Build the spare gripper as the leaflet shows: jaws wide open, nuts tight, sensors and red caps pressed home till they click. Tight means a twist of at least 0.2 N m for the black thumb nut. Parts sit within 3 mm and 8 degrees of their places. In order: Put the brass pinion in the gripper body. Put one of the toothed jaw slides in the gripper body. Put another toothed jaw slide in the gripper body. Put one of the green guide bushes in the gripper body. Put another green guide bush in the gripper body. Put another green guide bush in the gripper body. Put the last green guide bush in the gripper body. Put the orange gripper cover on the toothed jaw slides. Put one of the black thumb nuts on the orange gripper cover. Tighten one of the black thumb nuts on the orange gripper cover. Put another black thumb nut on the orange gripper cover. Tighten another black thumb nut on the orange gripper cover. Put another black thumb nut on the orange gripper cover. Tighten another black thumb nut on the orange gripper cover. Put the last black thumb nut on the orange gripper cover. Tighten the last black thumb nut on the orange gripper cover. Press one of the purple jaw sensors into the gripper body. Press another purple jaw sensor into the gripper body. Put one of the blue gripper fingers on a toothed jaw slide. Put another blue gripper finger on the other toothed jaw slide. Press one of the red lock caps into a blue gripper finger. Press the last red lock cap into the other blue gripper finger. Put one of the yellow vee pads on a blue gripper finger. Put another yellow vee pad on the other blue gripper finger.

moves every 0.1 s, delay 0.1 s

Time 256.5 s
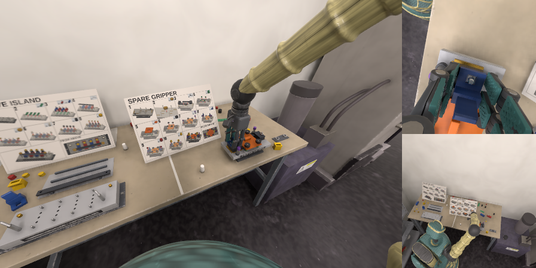C539 R538603365501600500461500592044e582465288

hold
hold
hold
R499490500
R498480499e505495487
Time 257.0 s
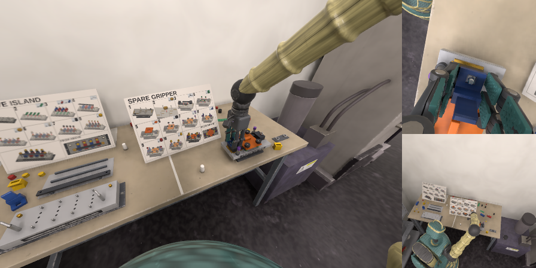C539 R538603364501600500461500592041e582464287

R493472497500498500500e505494484
R485471496500495499507e502494486
R470482493500490499500
R458497490500486500500
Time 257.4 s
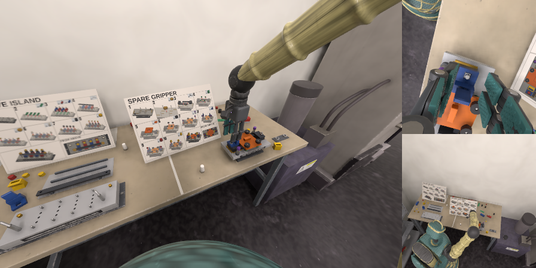C539 R533591363501600501456500590047e583462281

R454507489499484500500e483503514
R454510489499484500500e483504517
R455511489500484501500e481504517
R455510488500484501500e481505517
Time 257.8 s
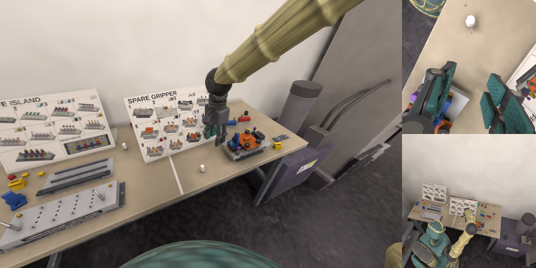C539 R513594359502600500436501577048e575462286

R458510489500485501500e481506516
R463509491500487501500e482506515
R473506493499491501500e487505511
R483504495500494500500e493503507
